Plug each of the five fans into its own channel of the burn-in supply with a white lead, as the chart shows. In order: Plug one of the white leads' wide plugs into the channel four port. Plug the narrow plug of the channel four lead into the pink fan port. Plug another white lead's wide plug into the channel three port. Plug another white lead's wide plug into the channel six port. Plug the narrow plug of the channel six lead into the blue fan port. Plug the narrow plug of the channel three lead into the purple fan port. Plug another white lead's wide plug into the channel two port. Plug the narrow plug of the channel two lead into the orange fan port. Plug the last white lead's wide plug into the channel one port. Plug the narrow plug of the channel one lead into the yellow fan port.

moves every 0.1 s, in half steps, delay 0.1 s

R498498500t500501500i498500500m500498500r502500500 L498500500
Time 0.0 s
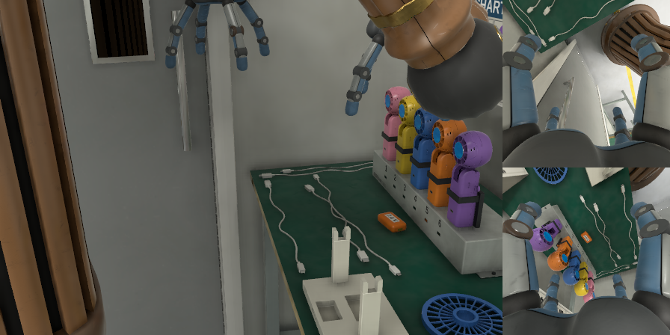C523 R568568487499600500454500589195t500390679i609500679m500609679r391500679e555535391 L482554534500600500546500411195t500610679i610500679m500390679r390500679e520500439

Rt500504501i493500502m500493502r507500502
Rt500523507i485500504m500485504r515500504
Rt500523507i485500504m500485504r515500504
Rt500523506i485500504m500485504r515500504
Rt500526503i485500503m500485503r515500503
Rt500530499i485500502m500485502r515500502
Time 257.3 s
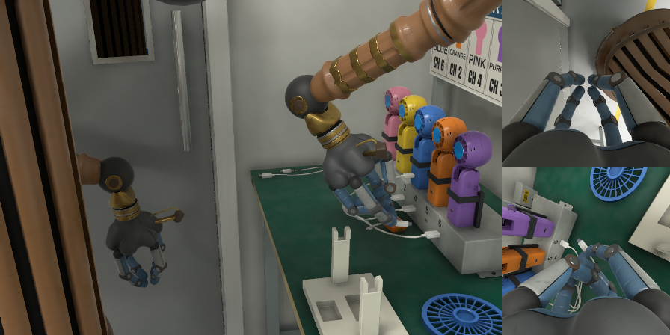C523 R564623475557581486421559519000t500534614i509503677m499491639r492503677e589506430 L432683519513599509582494443015t500518679i518500678m500482679r483500678e328574494

R526488501500458500500e513466456 Le500500500
R536490502500468500500e519492434
R540494502502480500500e517506432
R526498501e511502457
R510498499e504500483
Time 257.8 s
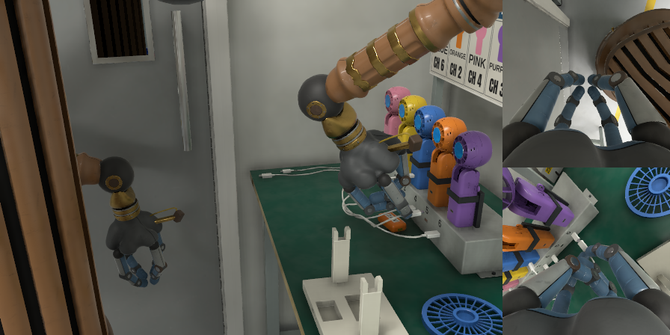C523 R572620477558581506420559490000t500534615i509503677m499492640r492503677e592499419 L432683519513599509582494443015t500518679i518500678m500482679r483500678e328574494

Re502500496
hold
R498500498500498500500
hold
hold
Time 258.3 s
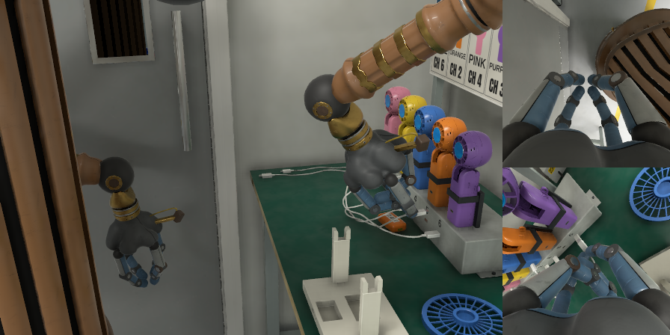C523 R573620477558581507420559489000t500534614i509503677m499492640r492503677e592499417 L432683519513599509582494443015t500518679i518500678m500482679r483500678e328574494

hold
hold
R520496500500500504500
R540496502499502508500
R542496502499502510500
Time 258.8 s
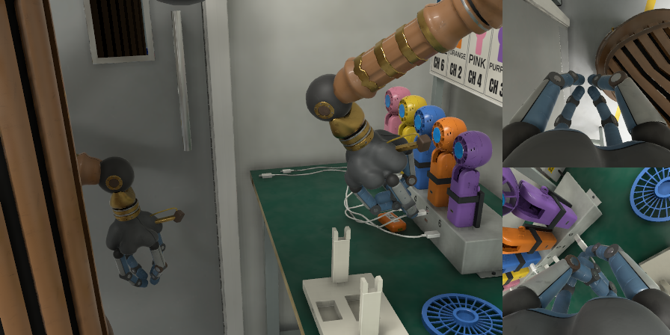C523 R575620477557582507419558489000t500534614i509503677m499491640r492503677e593498415 L432683519513599509582494443015t500518679i518500678m500482679r483500678e328574493

R534498500501500508500
R526496501500500504500
R516496500
hold
hold
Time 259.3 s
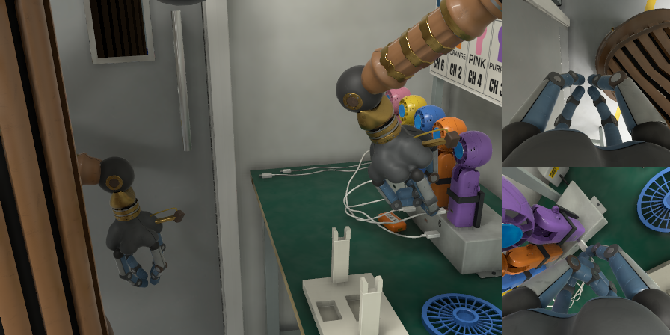C523 R584620478553585506416553489000t500534615i509503677m499492640r492503677e593493409 L432683519513599509582494443015t500518679i518500678m500482679r483500678e328574493

hold
hold
R504500500
R508500501
hold
R502498500
